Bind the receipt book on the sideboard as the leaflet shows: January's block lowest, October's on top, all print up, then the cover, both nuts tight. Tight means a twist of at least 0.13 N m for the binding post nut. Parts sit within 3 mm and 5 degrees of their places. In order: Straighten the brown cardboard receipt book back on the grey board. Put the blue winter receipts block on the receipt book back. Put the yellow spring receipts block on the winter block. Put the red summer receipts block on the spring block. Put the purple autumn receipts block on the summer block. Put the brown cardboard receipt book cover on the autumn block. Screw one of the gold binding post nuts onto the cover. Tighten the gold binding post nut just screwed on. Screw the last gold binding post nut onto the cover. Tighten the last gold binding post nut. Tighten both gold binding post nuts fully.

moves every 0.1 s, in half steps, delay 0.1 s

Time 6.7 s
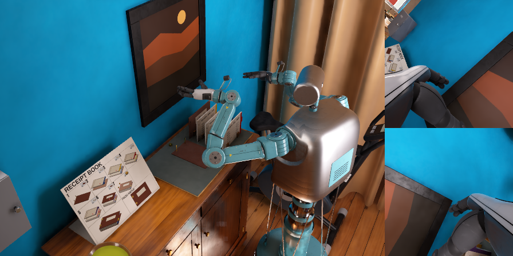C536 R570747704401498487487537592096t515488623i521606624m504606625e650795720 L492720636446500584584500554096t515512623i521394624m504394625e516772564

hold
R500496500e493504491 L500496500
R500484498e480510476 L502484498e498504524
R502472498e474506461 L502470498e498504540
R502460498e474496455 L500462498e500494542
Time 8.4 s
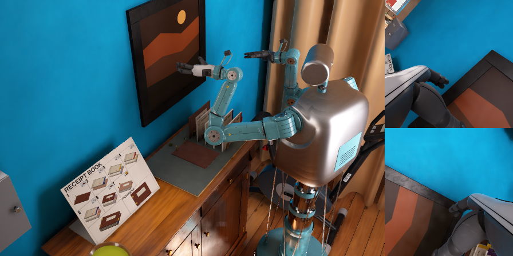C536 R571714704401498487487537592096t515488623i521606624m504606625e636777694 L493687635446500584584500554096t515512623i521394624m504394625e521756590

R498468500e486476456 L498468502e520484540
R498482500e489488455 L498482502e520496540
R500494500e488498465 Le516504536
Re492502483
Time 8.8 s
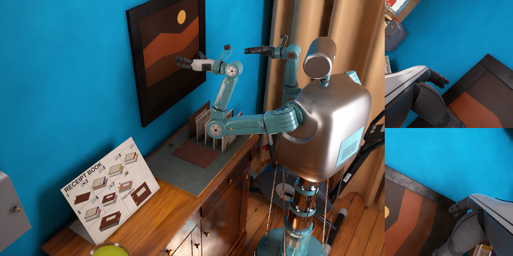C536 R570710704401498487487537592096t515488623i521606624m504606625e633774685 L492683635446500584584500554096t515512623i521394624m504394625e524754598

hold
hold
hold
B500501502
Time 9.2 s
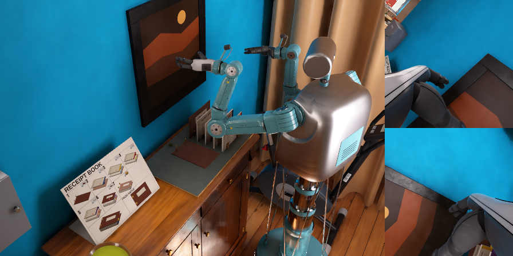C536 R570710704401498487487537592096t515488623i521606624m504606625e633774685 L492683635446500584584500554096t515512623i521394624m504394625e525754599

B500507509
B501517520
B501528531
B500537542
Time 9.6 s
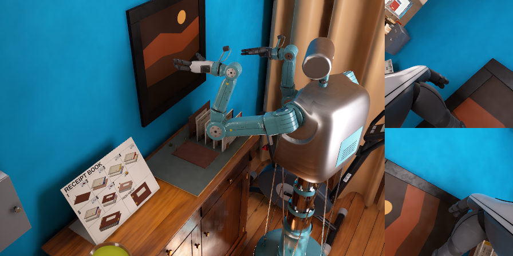C536 R561710696402498481482537591096t515488623i521606624m504606625e623774680 L486683624441500581581500559096t515512623i521394624m504394625e520754588

B500545552
L500500496 B500552561
B499557567
B499561572
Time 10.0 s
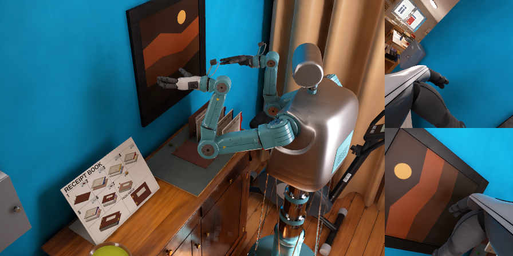C536 R529710665407498464466537586096t515488623i521606624m504606625e594774660 L469683580428500569569500572096t515512623i521394624m504394625e509754552

B499564575
B499565576
B498565576
B498563574
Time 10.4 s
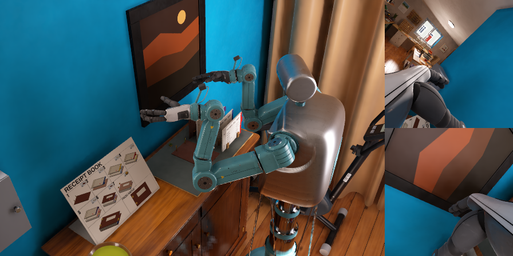C536 R498710616418498443447537576096t515488623i521606624m504606625e563774628 L460683520414500551551500586096t515512623i521394624m504394625e506754502

B499559569
B500554563
B500547556
B500540547
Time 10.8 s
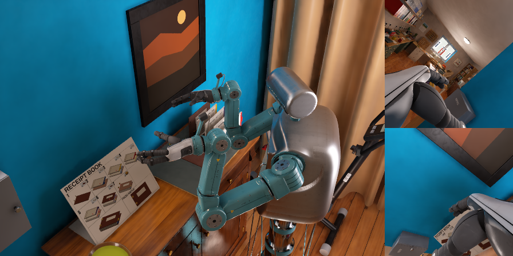C536 R482710571430498428433537564096t515488623i521606624m504606625e543774595 L463683469406500533533500594096t515512623i521394624m504394625e511754461

B500531537
B500522526
B501512514
hold
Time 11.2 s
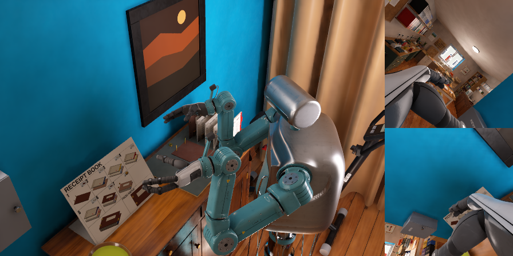C536 R478710550437498423428537558096t515488623i521606624m504606625e536774580 L468683447403500525525500597096t515512623i521394624m504394625e517754443

hold
hold
hold
hold
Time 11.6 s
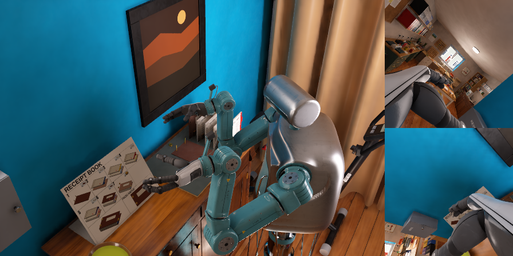C536 R478710552437498423428537558096t515488623i521606624m504606625e536774580 L468683449403500525525500597096t515512623i521394624m504394625e516754444

hold
hold
R500500502
hold
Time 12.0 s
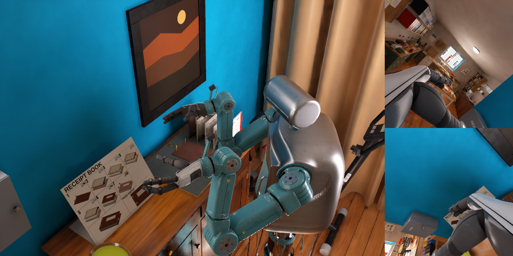C536 R478710551437498423428537558096t515488623i521606624m504606625e536774580 L468683448403500525525500597096t515512623i521394624m504394625e516754444

hold
R498512516502502498500e497504526
R499524534507502495500e496508556
R497536550511502493500e498510580
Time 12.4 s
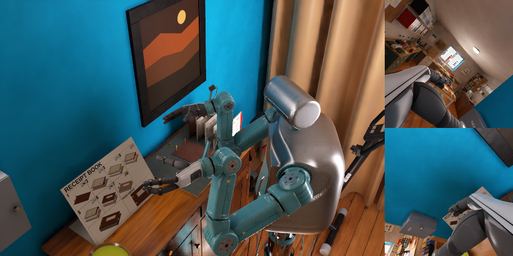C536 R478713554436501423429537560096t515488623i521606624m504606625e536775586 L468683448403500525525500597096t515512623i521394624m504394625e516754444

R498544562513504491500e504510599
R496556574515506487500e516512618
R498562582515506487500e529506634
R497568592518506486500e544510625
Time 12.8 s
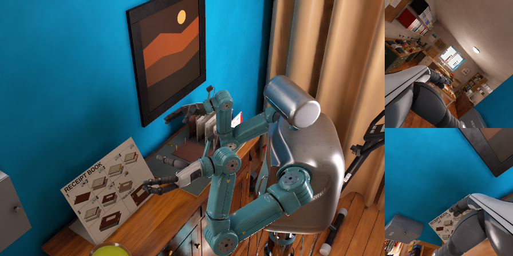C536 R477724569433514427434536566096t515488623i521606624m504606625e539777610 L468683448403500525525500597096t515512623i521394624m504394625e516754444

R498574598520508486500e554520598
R502578603522508486500
R503584605522508486500
R503586609522510486500
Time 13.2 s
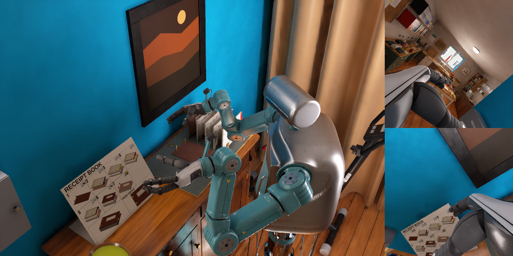C536 R477742591432531434442532575096t515488623i521606624m504606625e553782628 L468683448403500525525500597096t515512623i521394624m504394625e516754444

R505588611524512486500
R507590613524512486500
R507592611524512486500
R507590609524512486500
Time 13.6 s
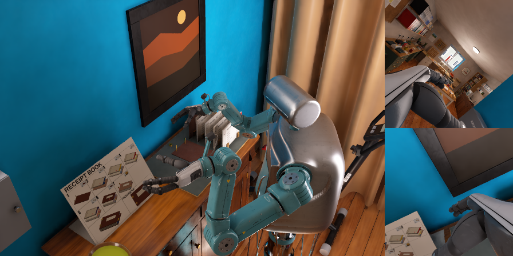C536 R478761616431548446451524584096t515488623i521606624m504606625e570787639 L468683448403500525525500597096t515512623i521394624m504394625e516754444

R509590607521512488500
R510588604521512488500
R508586597521512490500
R507580591519510490500
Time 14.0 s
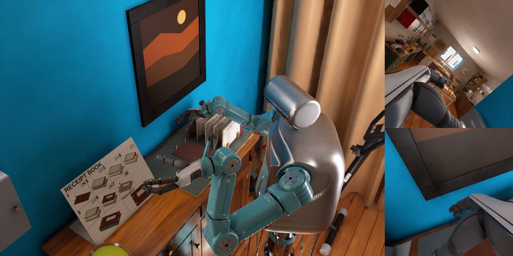C536 R480780638432561460459514590096t515488623i521606624m504606625e585788644 L468683448403500525525500597096t515512623i521394624m504394625e516754444

R507576585517510492500
R508570575517510494500
R507564565515508493500
R505554551511506493500
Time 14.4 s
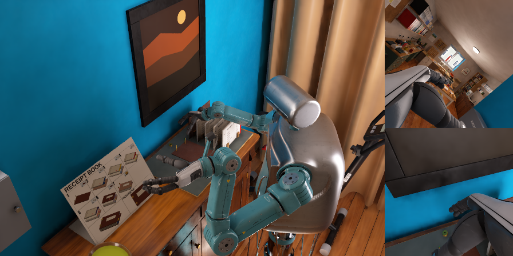C536 R482796655433569472465505594096t515488623i521606624m504606625e592788645 L468683448403500525525500597096t515512623i521394624m504394625e516754444

R504546539509506495500
R502534520
R501524506
hold
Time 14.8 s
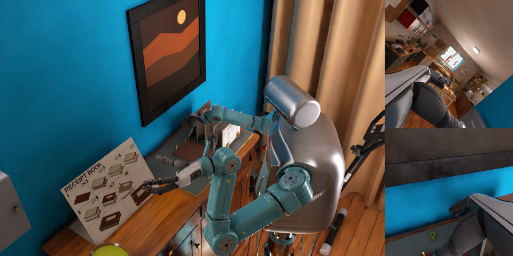C536 R482804660434571476468502595096t515488623i521606624m504606625e593789644 L468683448403500525525500597096t515512623i521394624m504394625e516754444

R500504500
hold
hold
R497512490500520500500
R492524477500540500500e466540442
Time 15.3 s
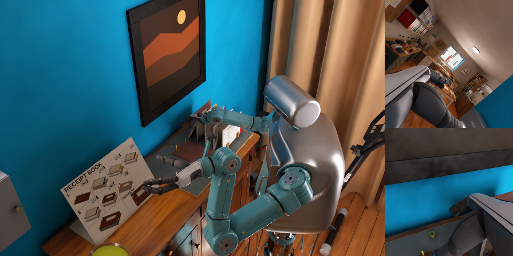C536 R482805660433572479473502596096t515488623i521606624m504606625e592791641 L468683448403500525525500597096t515512623i521394624m504394625e516754444

R489536473500558500500e446550416
R490542479500570500500e432544403
R489548485500572500500e427532404
R487548493502564500500e428514420
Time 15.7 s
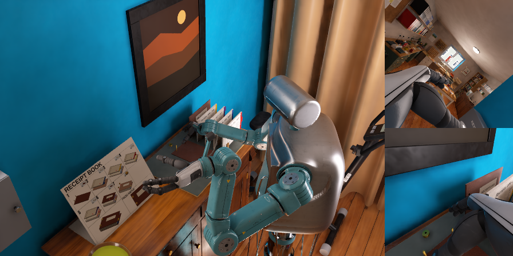C536 R480814657431572511518503598096t515488623i521606624m504606625e579799623 L468683448403500525525500597096t515512623i521394624m504394625e516754444

R484544496502550500500
R480538500500534500500
R479534504500520500500
R479528508
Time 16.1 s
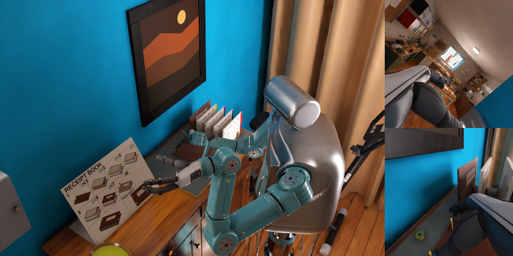C536 R476822658436571529544502590096t515488623i521606624m504606625e568799614 L468683448403500525525500597096t515512623i521394624m504394625e516754444

R483522508
R485516507
R489512505
R494506503
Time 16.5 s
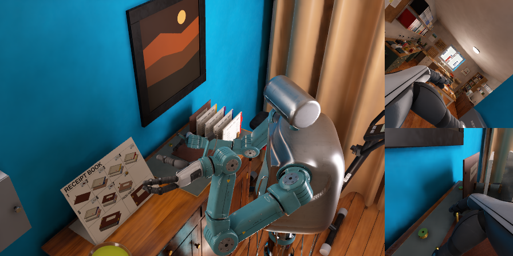C536 R473826659437571530545502589096t515488623i521606624m504606625e564797613 L468683448403500525525500597096t515512623i521394624m504394625e516754444

R498502502
hold
R500500500
hold
Rt500502501i500498501m500497500
Rt500508501i500492501m500492500
Rt500511501i500489501m500488500
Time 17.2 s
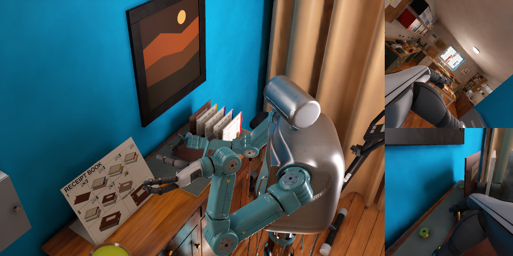C536 R473827659437571530545502589096t515491624i521603625m504603625e564797613 L468683448403500525525500597096t515512623i521394624m504394625e516754444

Rt500512501i500487500m500488500
Rt500512500i500489500m500488500
Rt500499500i500489500m500488500
Rt500502500i500501500m500501500
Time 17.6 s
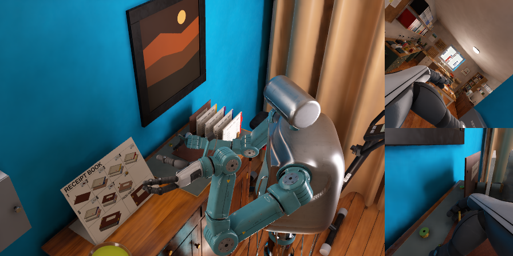C536 R473827659437571530545502589070t515503624i521587625m504588625e564797613 L468683448403500525525500597096t515512623i521394624m504394625e516754444

Rt500509501i500496501m500498500
Rt500521500i500492500m500497500
hold
R500500500500502500500i500493499m500494499
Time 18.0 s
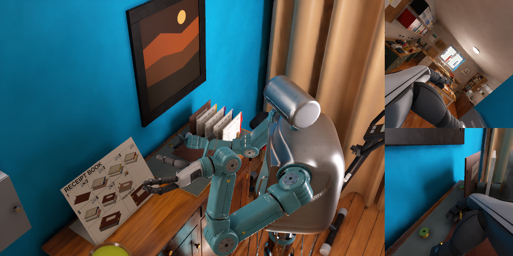C536 R473827659437571530545502589059t516510625i521580626m504589625e564797613 L468683448403500525525500597096t515512623i521394624m504394625e516754444

R500500500500506500500t500513498i500494499m500489499e496496504
R502500498500510500500m500488499e489492505
R504500498500520500500t500510499i500498500m500491500e480488502
R506500497500530500500t500505500i500502500m500492500
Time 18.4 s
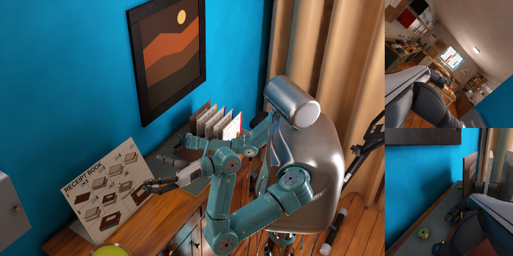C536 R474827660439571535552502586055t515512624i521575625m504589625e562796614 L468683448403500525525500597096t515512623i521394624m504394625e516754444

R513500493500542500500t500503500i500505500m500493500
R519500490500550500500t500502500i500505500m500494500
R523500488500554500500t500502500i500504500
R527500489500556500500t500502500i500503500m500496500
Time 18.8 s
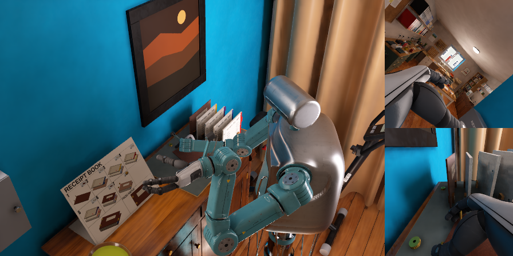C536 R478827659454571553577502564060t515509624i521580625m504588625e551790608 L468683448403500525525500597096t515512623i521394624m504394625e516754444

R530500485498556500500
R532500481498554500500t501504500m500496500
R528500481500548500500t501506500i500499500m500495500
R524498486500538500500t501507500
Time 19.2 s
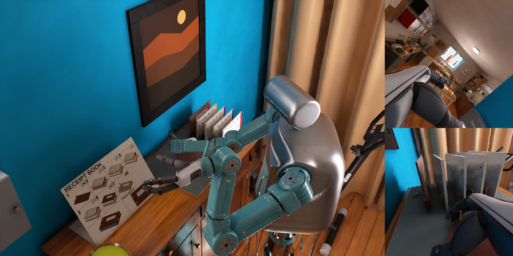C536 R485827656477571567595502530061t515509624i521581625m505587625e540780604 L468683448403500525525500597096t515512623i521394624m504394625e516754444

R515496491500526500500i500498500m499495500e466456482
R509498493500516500500e475466473
R505502490t501505500e484482478
Rt501504500i500501500m500496500e495496491
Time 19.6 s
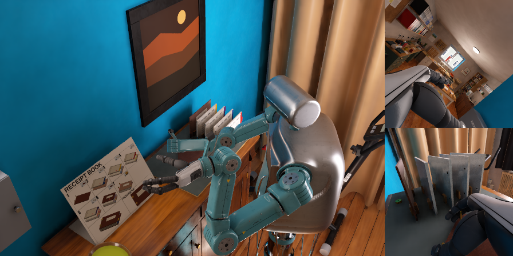C536 R488826654486571569598502518059t515509624i521580625m504587625e535774600 L468683448403500525525500597096t515512623i521394624m504394625e516754444

hold
Rt500503500
R500500500
hold
R500498500498500500500t500502500m500498500
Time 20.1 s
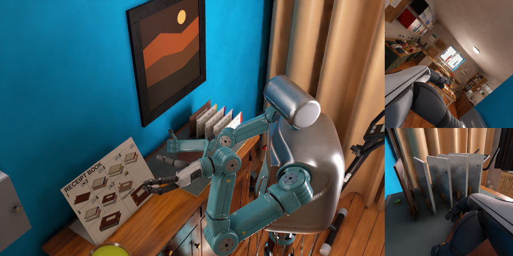C536 R488827654486571569598502518060t515509624i521581625m504587625e535774599 L468683448403500525525500597096t515512623i521394624m504394625e516754444

R500498500496500500500t500501500m500499500
R500496502496500500500t500499500i500501500m500501500
R500496502496498500500t500498500i500502500m500502500
R500494500492496499500t500498500i500503500m500503500e512518501
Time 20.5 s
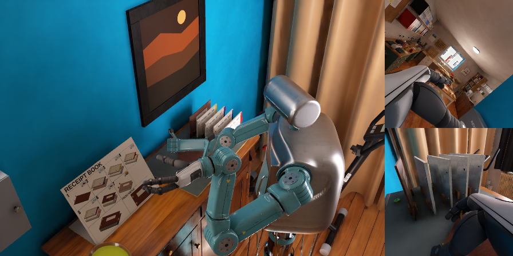C536 R488826654486573567598502518063t515507624i521581625m504588625e535774599 L468683448403500525525500597096t515512623i521394624m504394625e516754444

R500492500488494497500t500497500i500504500m500503500
R500486502486492497500t500492500i500512500m500508500
R502478502483488494500t500487500i500516500m500513500e519524506
R502470502477480494500t500488500i500513501m500512500e523528510
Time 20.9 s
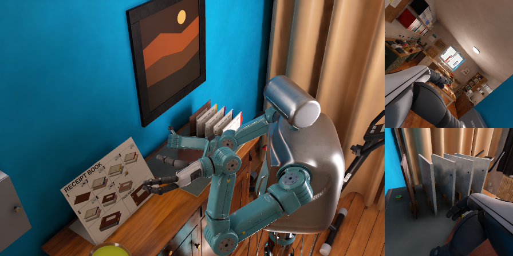C536 R488823654484580558597502524080t515500624i521593625m504597625e538779600 L468683448403500525525500597096t515512623i521394624m504394625e516754444

R502466504475472491500t500492500m500506500
R502472504479474492500i500504500m500501500
R502486502
hold
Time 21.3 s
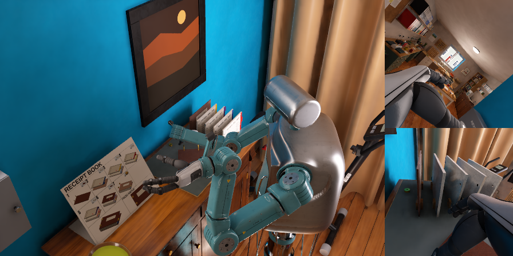C536 R488818654480588543592502539095t515492624i521601626m504603625e542782601 L468683448403500525525500597096t515512623i521394624m504394625e516754444

R498500500
hold
R492494497502492502500t500505500i500494500m500494500
R481484488504478504500t500511500i500489500m500489500e514516499
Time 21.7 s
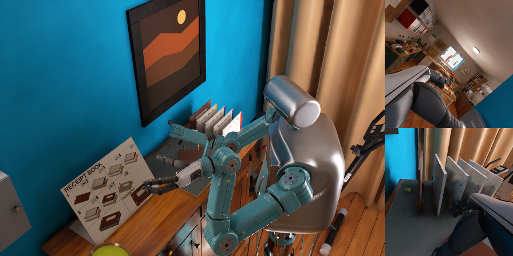C536 R487817654479588543591502541093t515493624i521601626m504601625e542783601 L468683448403500525525500597096t515512623i521394624m504394625e516754444

R474472481505464507500t500511500i500489500m500488500
R472460481505452507500t500510500i500490500m500488500e536536504
R475450485507442507500t500511500i500489500m500488500e545540513
R485440490509436507500t500512500i500489500m500488500e552540521
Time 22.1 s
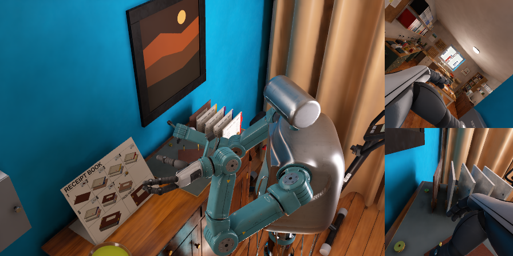C536 R481809650461585537573503568065t515506625i521586626m504586625e549790602 L468683448403500525525500597096t515512623i521394624m504394625e516754444

R498432496510432505500t500511500i500489500m500488500e559538532
R514426505510428501500t500510500i500494500m500495500e562534547
R530424517512428499500t500503500i500495500m500495500e566528561
R549426529512430497500t500503500i500496500m500497500e573518574
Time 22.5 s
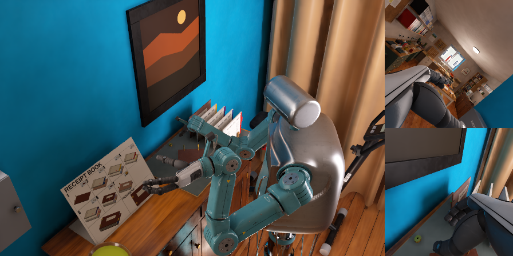C536 R483794650445582519530498596043t515518625i521576626m504576625e562797611 L468683448403500525525500597096t515512623i521394624m504394625e516754444

R566436541509432495500t500499500i500498500m500499500e582510583
R581448555507432495500t500506499i500495499m500498499e592502586
R594460564507434493500t500502500i500499500m500499500e602494583
R605470571505438492500t500504499i500497499m500498500e609486575
